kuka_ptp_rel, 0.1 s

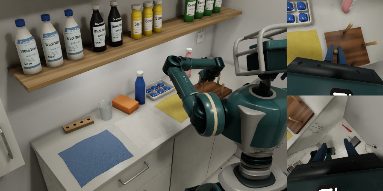R joints 138 87 -105 133 -81 98 -134, 340 -338 215, 35 0 -94, -1 -100 -1, 55. L joints 106 11 -105 92 -111 76 -87, 550 -3 119, 57 6 -82, 12 -99 1, 13. Torso joints 376. Base. Camera -704 632 916, 81 -17 -56, -20 -98 0

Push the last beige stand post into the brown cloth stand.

L: PTP_REL {A1 -0.28, A2 0.07, A3 -0.29, A4 0.54, A5 -0.46, A6 -0.11, A7 0.65}
L: GRIP(0.0)
